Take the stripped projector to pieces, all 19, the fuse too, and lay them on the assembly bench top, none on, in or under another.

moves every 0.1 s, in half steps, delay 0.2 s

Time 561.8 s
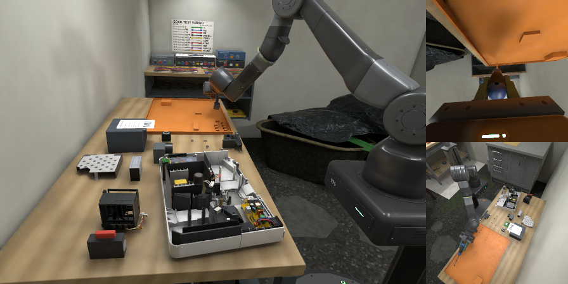C524 R502574547490548587401500489032e555481454

hold
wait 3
R502496496
R502496494
hold
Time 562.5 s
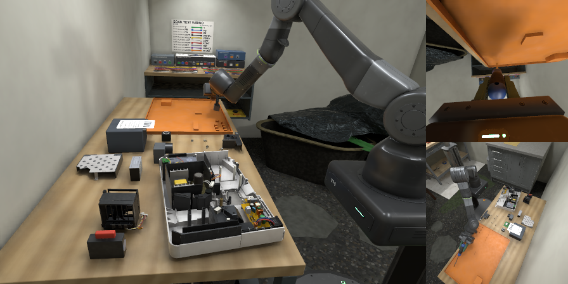C524 R502576548490547587401500489032e555483455

hold
hold
R504502500502500500508
R506506500
R506510496
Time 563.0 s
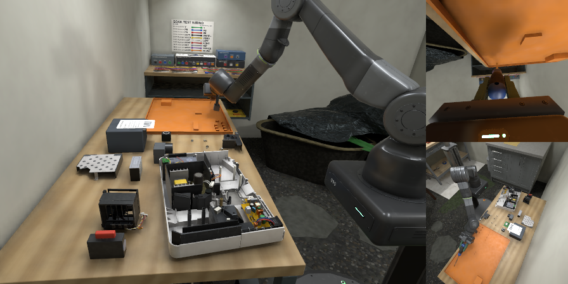C524 R502576548490547587401500489032e555482455

R505512492
R503516490
R501518490
R503522490498500500500
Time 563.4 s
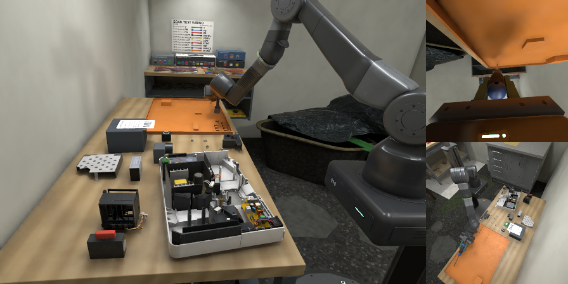C524 R503578547490547588401500489032e555484456

R503524490
R505526490
R505526490
R503524492
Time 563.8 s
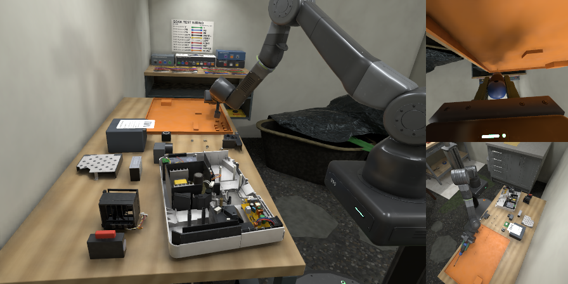C524 R503583545490547588401500489032e553486457

R503520492
R502518494
R502516496
R502514496
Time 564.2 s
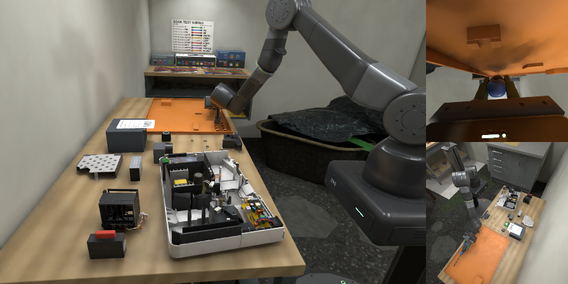C524 R503589544490547588401500489032e552489458

R502510496
hold
R502500498
hold
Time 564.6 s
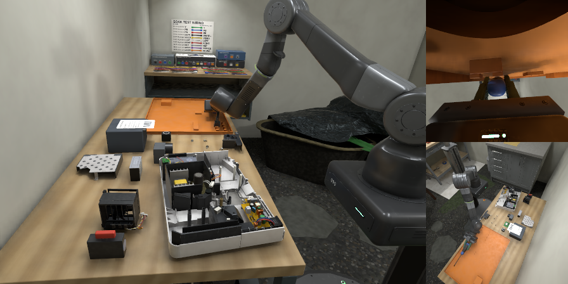C524 R503593543490547588401500489032e551491459

hold
R502500498500500500515
R502500498500500500504
hold
R502500498500500500497
R502500500500500500497
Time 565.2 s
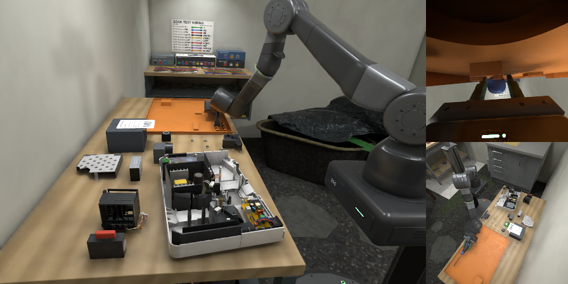C524 R503593543490547588401500489047e551492459

hold
R502498500500500500512
R502496498
hold
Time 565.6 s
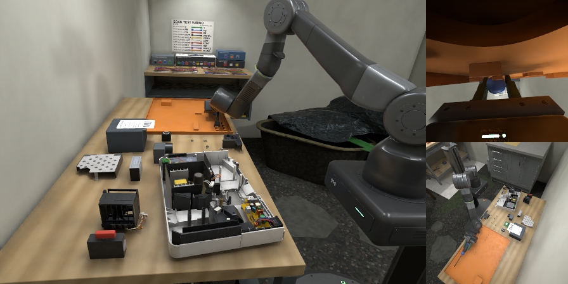C524 R503593543490547588401500489038e551492459

hold
hold
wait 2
R504480494
R503460486
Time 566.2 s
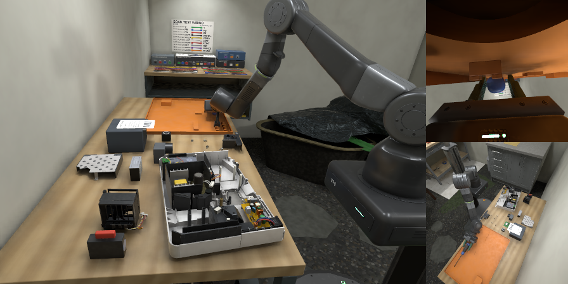C524 R503593543490547588401500489048e551491459

R504444474
R505438460
R507440441496504502500
R508448423492510505500
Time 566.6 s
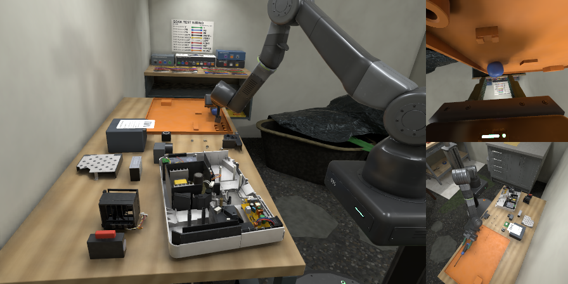C524 R504584539490547588401500489048e553485455

R512462417487518509500
R514474419483524511500
R516482419483526511500
R516484419483526513500
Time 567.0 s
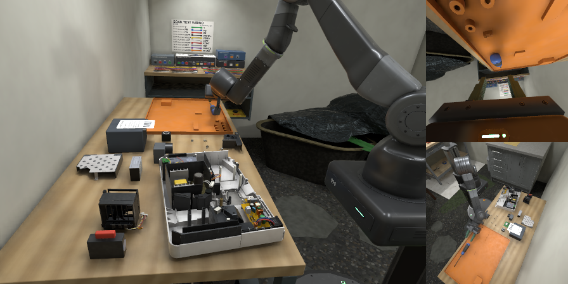C524 R506574523496553585400494498048e554472443

R512484419481526514500
R510484417481524512496
R509482415481524512500
R509482413481526512492
